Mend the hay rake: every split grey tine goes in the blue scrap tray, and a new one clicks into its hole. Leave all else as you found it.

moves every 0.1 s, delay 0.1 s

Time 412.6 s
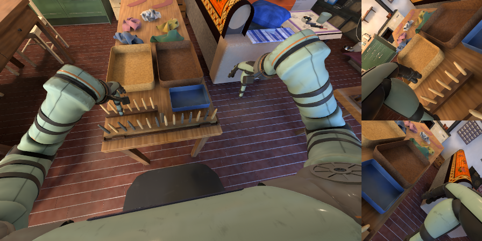C562 R554583331500600500483500599080t513490603i518589604m503589605e612582284 L449591315500600500517500401081t513510603i518411604m503410605e397590265

hold
hold
hold
Li501500500m501500500
Li502500500
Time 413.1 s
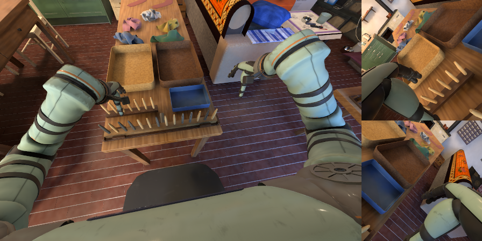C562 R554582331500600500483500599080t513490603i518589604m503589605e613582284 L449592315500600500517500401081t513510603i518411604m503410605e398590265

Lm502500500
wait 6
Ri501500500m501500500
Ri502500500
Rm502500500
hold
hold
hold
hold
R486501496500498500500t500504501i500493501m500496500 L489504495500504500500t500496501i500507501m500504500e495509485
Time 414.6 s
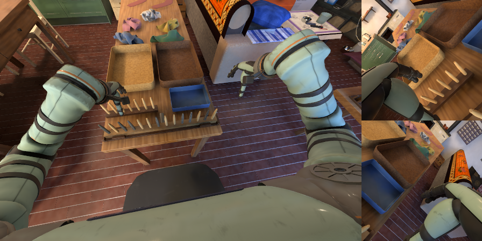C562 R554583331500600500483500599080t513490603i520589604m506589605e613582284 L449592315500600500517500401081t513510603i520411604m506410605e398590265

R471505493500495500500t500509501i500487501m500490500 L477510490500508500500t500491501i500513501m500510500e485513468
R459507491500494500500t500512501i500486501m500488500 L468514487500511500500t500488501i500514501m500512500e482516455
R452508489500493500500t500513500i500489500m500488500 L463516485500514500500t500487500i500511500m500512500
R451508489500492500500t500511500i500489500m500488500e467507524 L461517484501515500500t500489500i500511500m500512500
R451508489500492501500t500511500i500490500m500488500e462511522 L462518484501514500500t500489500i500511500m500512500
